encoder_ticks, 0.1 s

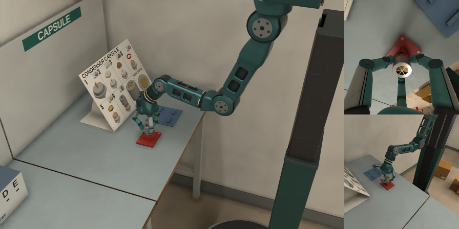R joints 4 12 86 11 -59 163, 519 -13 64, 0 0 -100, -98 -19 0, 39, tips 0 -26 152, 24 14 152, -26 15 153. Torso joints 836. Base. Camera -87 1129 1056, 32 -75 -58, -92 -40 0
2095,2187,3022,2176,1374,3898,39,0,-26,152,24,14,152,-26,15,153,836,0,0,2048

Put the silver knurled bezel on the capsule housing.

2128,2200,3000,2319,1315,3658,47,0,-32,152,29,17,152,-31,18,153,836,0,0,2048
